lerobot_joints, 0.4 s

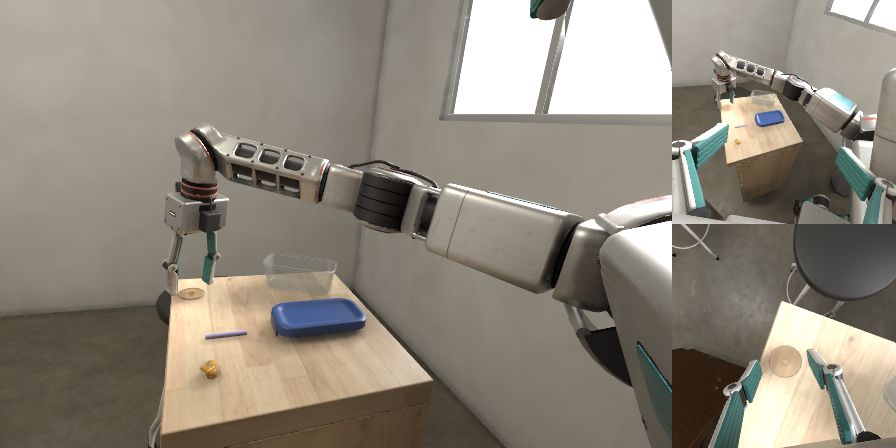R joints 120 21 -83 37 -134 111 -7, 855 -331 34, 13 -3 -99, -22 -97 0, 68. L joints 137 40 -46 124 -91 82 5, 409 19 420, 25 -83 -50, -96 -27 -2, 144. Torso joints 118. Camera 339 196 355, 36 -90 -25, -91 -40 10
{"right_j1.pos": 119.7, "right_j2.pos": 20.7, "right_j3.pos": -82.8, "right_j4.pos": 37.2, "right_j5.pos": -134.4, "right_j6.pos": 110.6, "right_j7.pos": -6.8, "right_grip.pos": 47, "left_j1.pos": 137.5, "left_j2.pos": 39.6, "left_j3.pos": -45.9, "left_j4.pos": 123.5, "left_j5.pos": -91.2, "left_j6.pos": 82.1, "left_j7.pos": 5.4, "left_grip.pos": 100, "t1.pos": 117.7}

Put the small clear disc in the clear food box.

{"right_j1.pos": 118.0, "right_j2.pos": 21.3, "right_j3.pos": -82.3, "right_j4.pos": 38.3, "right_j5.pos": -134.3, "right_j6.pos": 108.8, "right_j7.pos": -5.4, "right_grip.pos": 47, "left_j1.pos": 137.5, "left_j2.pos": 39.5, "left_j3.pos": -45.9, "left_j4.pos": 123.5, "left_j5.pos": -91.2, "left_j6.pos": 82.1, "left_j7.pos": 5.4, "left_grip.pos": 100, "t1.pos": 117.6}
